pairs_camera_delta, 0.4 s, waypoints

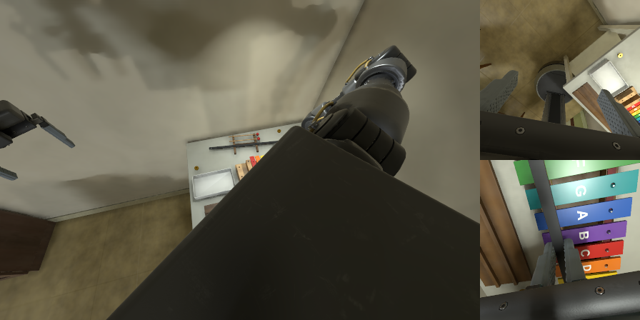R 276 21 856, 0 54 84, -30 -80 52, 13. L -473 -6 378, 0 54 84, 66 -63 41, 110. Base. Head -49 57. Camera 819, 0 -54 -84

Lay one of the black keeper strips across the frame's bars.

R: position x=+0 y=+1 z=+2 grip=-4 | L: position x=+0 y=+0 z=+0 | base forward=+0 left=+0 turn_left=+0.0 | head pan=+0.1 tilt=+0.0
